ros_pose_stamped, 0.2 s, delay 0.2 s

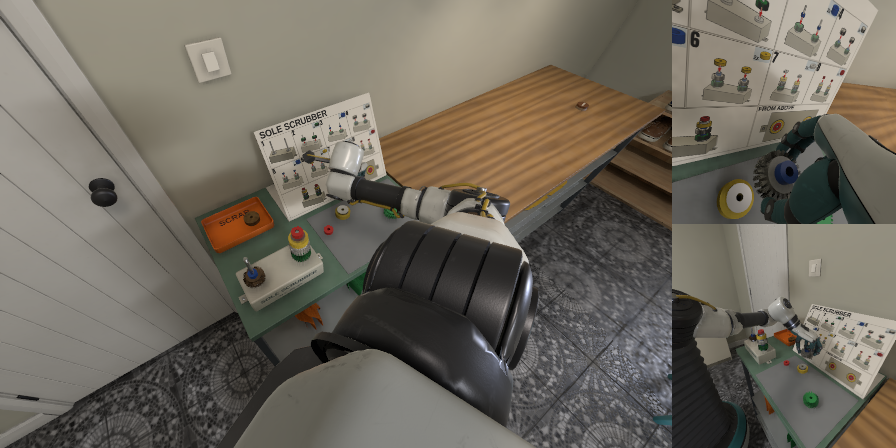R 348 -621 119, 0 0 -100, 35 -94 0, 49, tips 15 14 125, 23 78 125, 6 78 125, -10 42 56, -22 42 51. Base. Head -57 52. Camera 31 -69 750, 33 -51 -79, -84 -54 0
pose: {position: {x: 0.3484, y: -0.6208, z: 0.1192}, orientation: {x: -0.984, y: -0.176, z: 0.000, w: 0.001}}
gripper: {position: 0.0492}
thumb: {thumb_x: 0.0154, thumb_y: 0.0142, thumb_z: 0.1246}
index: {index_x: 0.0235, index_y: 0.0784, index_z: 0.1252}
middle: {middle_x: 0.0061, middle_y: 0.0783, middle_z: 0.1252}
ring: {ring_x: -0.0104, ring_y: 0.0423, ring_z: 0.0561}
little: {little_x: -0.0221, little_y: 0.0419, little_z: 0.0507}
base: {forward: 0.0000, left: 0.0000, turn_left: 0.000}
head: {pan: -0.998, tilt: 0.911}

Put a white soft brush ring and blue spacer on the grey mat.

pose: {position: {x: 0.3176, y: -0.6739, z: 0.0483}, orientation: {x: -0.984, y: -0.176, z: 0.000, w: 0.000}}
gripper: {position: 0.0342}
thumb: {thumb_x: 0.0162, thumb_y: 0.0258, thumb_z: 0.1235}
index: {index_x: 0.0228, index_y: 0.0730, index_z: 0.1246}
middle: {middle_x: 0.0061, middle_y: 0.0728, middle_z: 0.1242}
ring: {ring_x: -0.0106, ring_y: 0.0426, ring_z: 0.0559}
little: {little_x: -0.0218, little_y: 0.0419, little_z: 0.0505}
base: {forward: 0.0001, left: -0.0001, turn_left: 0.000}
head: {pan: -0.995, tilt: 0.911}
